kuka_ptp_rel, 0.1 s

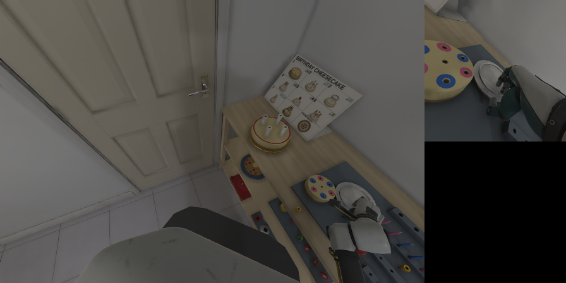R joints -16 28 102 -15 -45 55, 405 -431 29, 24 -14 -96, 83 -48 28, 16, tips 17 25 106, 17 69 108, 6 43 74, -10 40 66, -21 39 60. Torso joints 462. Base. Camera 58 22 696, 55 22 -80, 37 -93 0

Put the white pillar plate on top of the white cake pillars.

PTP_REL {A1 0.22, A2 -0.50, A3 -0.90, A4 -0.49, A5 0.72, A6 0.02}
GRIP(16.7)
